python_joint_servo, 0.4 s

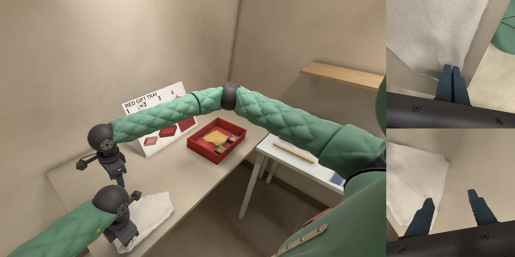R joints 90 3 -94 91 89 -86 -12, 680 265 122, 0 0 -100, 98 18 0, 55. L joints 83 73 -98 139 -103 82 -8, 497 313 47, 0 0 -100, -97 -26 0, 2. Torso joints 620. Base. Camera 150 326 701, 64 -50 -58, -60 -80 3
right.servo_j([1.574, 0.059, -1.635, 1.590, 1.560, -1.500, -0.217])
right.gripper.move(0.055)
left.servo_j([1.449, 1.269, -1.714, 2.422, -1.798, 1.432, -0.139])
left.gripper.move(0.002)
torso.move(0.620)
base.move(0.000, 0.000, 0.000)

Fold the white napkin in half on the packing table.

right.servo_j([1.555, 0.052, -1.639, 1.572, 1.546, -1.497, -0.545])
right.gripper.move(0.052)
left.servo_j([1.448, 1.268, -1.715, 2.422, -1.799, 1.432, -0.139])
left.gripper.move(0.003)
